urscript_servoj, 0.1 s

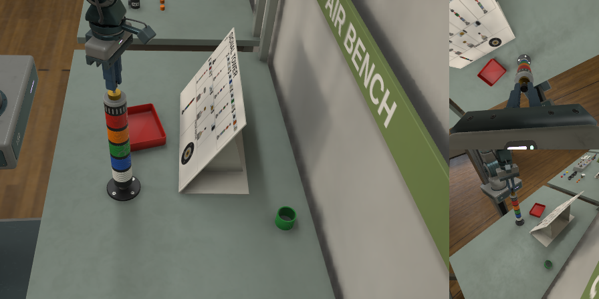R joints 8 2 -7 122 0 55 10, 411 -91 363, 0 0 -100, -42 -91 0, 15. Torso joints 606. Base. Camera 499 -909 1000, 15 68 -72, 99 -12 9
servoj([0.1364, 0.0410, -0.1196, 2.1346, 0.0047, 0.9654, 0.1785])
rq_move(221)
set_torso([0.606])
set_base([0.000, 0.000, 0.0000])

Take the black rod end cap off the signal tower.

servoj([0.1450, 0.0408, -0.1288, 2.1036, 0.0050, 0.9972, 0.1955])
rq_move(255)
set_base([0.000, 0.000, -0.0001])
